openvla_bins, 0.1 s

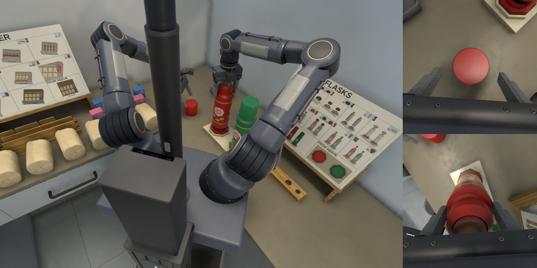R 102 -184 955, -4 69 73, 96 -18 23, 78. L -74 -186 1171, 37 70 61, -25 70 -67, 100. Base. Camera 819, 4 -68 -73

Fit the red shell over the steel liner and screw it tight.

128 130 130 128 128 128 154 128 128 128 128 128 128 233 128 128 128
